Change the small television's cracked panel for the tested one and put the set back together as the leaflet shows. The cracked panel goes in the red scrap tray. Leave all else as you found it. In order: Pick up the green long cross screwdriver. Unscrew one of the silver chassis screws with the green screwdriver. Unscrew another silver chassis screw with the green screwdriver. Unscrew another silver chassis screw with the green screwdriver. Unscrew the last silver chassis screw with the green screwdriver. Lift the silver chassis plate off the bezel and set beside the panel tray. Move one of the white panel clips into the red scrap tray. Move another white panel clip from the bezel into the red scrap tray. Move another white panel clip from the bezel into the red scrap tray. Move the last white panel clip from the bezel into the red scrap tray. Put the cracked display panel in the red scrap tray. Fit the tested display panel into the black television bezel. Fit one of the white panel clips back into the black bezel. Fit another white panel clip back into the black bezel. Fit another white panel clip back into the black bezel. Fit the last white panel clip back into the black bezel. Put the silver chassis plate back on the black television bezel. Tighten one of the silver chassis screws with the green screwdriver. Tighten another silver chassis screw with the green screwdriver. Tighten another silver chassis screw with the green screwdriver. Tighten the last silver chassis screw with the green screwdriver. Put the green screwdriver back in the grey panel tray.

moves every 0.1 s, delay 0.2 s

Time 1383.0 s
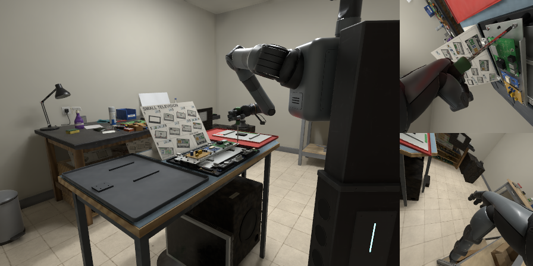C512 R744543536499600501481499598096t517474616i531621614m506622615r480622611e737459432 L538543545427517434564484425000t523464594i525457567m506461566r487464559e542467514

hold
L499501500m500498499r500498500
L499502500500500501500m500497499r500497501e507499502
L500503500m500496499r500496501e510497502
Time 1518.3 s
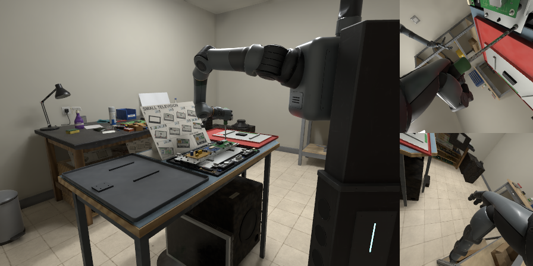C512 R744543535499600501481499598096t517474616i531621614m506622615r480622611e737458432 L543545585543513589411491544000t523465594i525457567m506462567r487466558e506470493

hold
hold
L501500502500499500500
L501497504500498500500
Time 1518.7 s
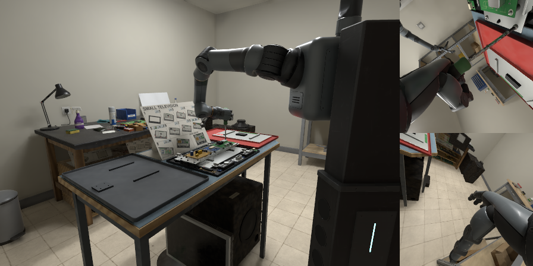C512 R744543535499600501481499598096t517474616i531621614m506622615r480622611e737458432 L544545585547513587413491548000t523465594i525457567m506462567r487466558e508471494

L500494503500497499500
L499493502501496499500
L497494502501491500500
L494496503500485500500
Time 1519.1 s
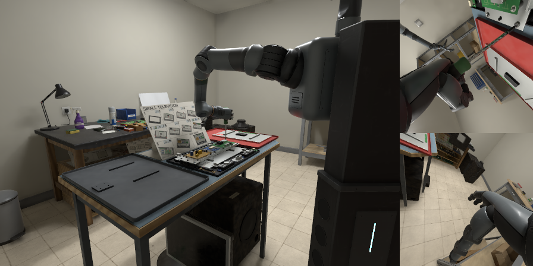C512 R744543536499600500481499598096t517474616i531621614m506622615r480622611e737459432 L544543586544514589411491545000t523465594i525457567m506462567r487467558e507470494

L492498502500482500500
L492499501500481500500
L491499501500482500500
L490500501500482500500
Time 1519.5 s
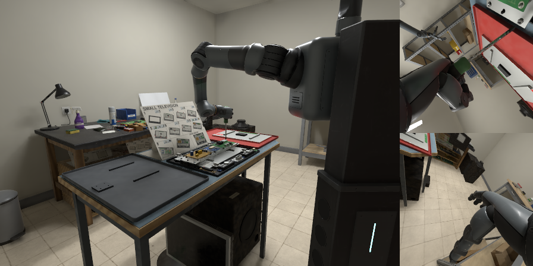C512 R744543535499600501481499598096t517474616i531621614m506622615r480622611e737458432 L540542587523513596403491524000t523465594i525457567m506462567r487467558e503467489

L491500500500482500500
L491500498500482500500
L492500498500482499500
L492500497500481499500
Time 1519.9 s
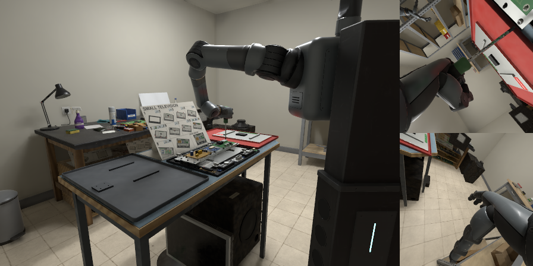C512 R744543536499600501481499598096t517474616i531621614m506622615r480622611e737458432 L535542587495513599400491497000t523465594i525457567m506462567r487467558e498467482

L493499497500482500500
L493499498500482500500
L493499498500482500500e499505500
L492500496500481500500e501503503
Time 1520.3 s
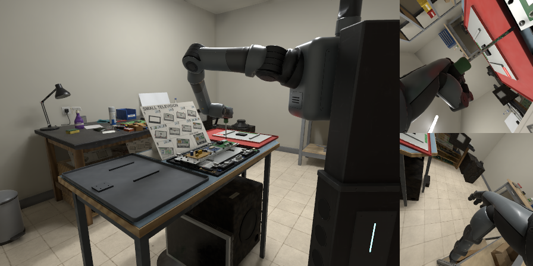C512 R744543535499600501481499598096t517474616i531621614m506622615r480622611e737458432 L531542586468514594405492469000t523465594i525457567m506462567r487467558e495471477

L492500495501481500500
L492501495501481501500
L493500494500481501500
L494500493500481500500
